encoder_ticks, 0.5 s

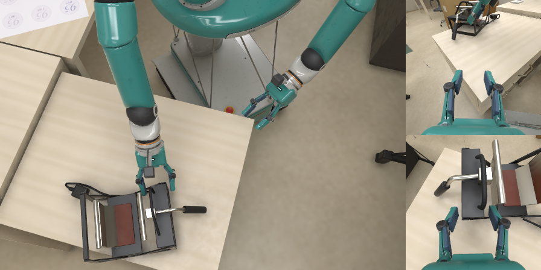R joints 43 37 108 -12 -13 164, 506 -530 82, 58 -22 -79, -35 -94 0, 64. L joints -19 72 104 120 44 -9, 461 -200 74, 17 -89 -41, -98 -13 -13, 46. Torso joints 532. Camera 759 -539 1079, -30 18 -94, 50 87 0
2536,2467,3274,1909,1898,3912,64,1834,2872,3234,3410,2551,1945,46,532

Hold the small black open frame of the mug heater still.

2535,2466,3273,1908,1900,3912,5,1833,2872,3235,3410,2551,1944,46,532
